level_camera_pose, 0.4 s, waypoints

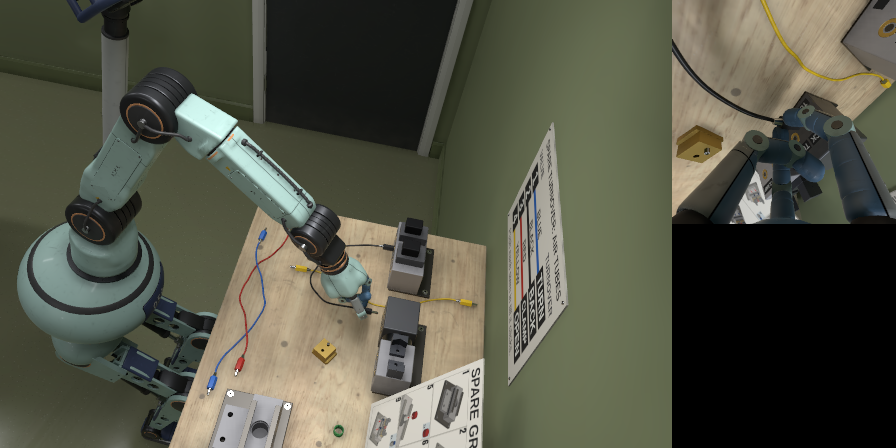R 156 1078 684, 45 89 -8, 88 -46 -15, 17, tips 0 28 101, 11 2 144, -11 2 144. Camera 1137, 7 76 64, 100 -10 0
R539770421545589492588454485017t500500500i500500500m500500500

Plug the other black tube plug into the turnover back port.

R541771421545589492588454485015i480498489m520498489
